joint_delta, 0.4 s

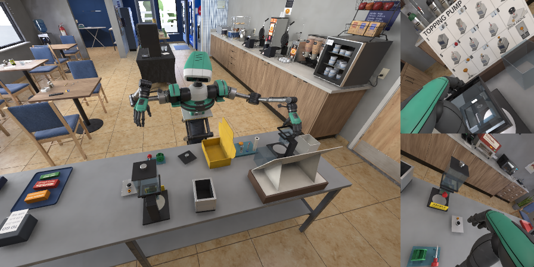R joints 89 85 -39 113 -104 103 -136, 427 -425 374, 0 0 -100, 91 -42 0, 96, tips 15 -12 123, 21 106 124, 4 106 125, -13 107 122, -28 104 102. L joints 66 65 -25 61 72 -79 -15, 568 572 213, -2 -4 -100, -100 0 2, 96, tips 16 17 121, 21 -109 122, 4 -108 125, -12 -108 121, -28 -103 103. Torso joints 228. Base. Camera 1382 -292 963, -77 18 -61, 23 97 -1

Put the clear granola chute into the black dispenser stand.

R500501500500500500500500t500500500r500499500 L495500501501501504500499t498491502i500508502m500507501r500505501l500500501 B500500500
